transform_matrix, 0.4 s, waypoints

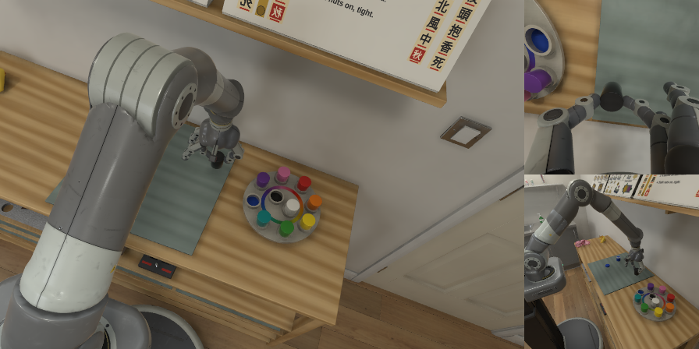R 663 -39 97, 10 1 -99, -11 99 0, 35, tips 0 -31 175, 30 95 176, 0 27 177, -30 95 176. Base. Camera 85 -201 926, 57 1 -82, 29 -94 19
matrix: -0.988 -0.113 0.103 0.663 -0.113 0.994 0.008 -0.039 -0.103 -0.004 -0.995 0.097; gripper: 0.035; thumb: 0.000 -0.031 0.175; index: 0.030 0.095 0.176; middle: 0.000 0.027 0.177; ring: -0.030 0.095 0.176
base: 0.000 0.000 0.000

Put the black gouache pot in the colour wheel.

matrix: -0.988 -0.114 0.102 0.663 -0.113 0.994 0.008 -0.039 -0.102 -0.004 -0.995 0.106; gripper: 0.020; thumb: 0.000 -0.017 0.171; middle: 0.000 0.009 0.171
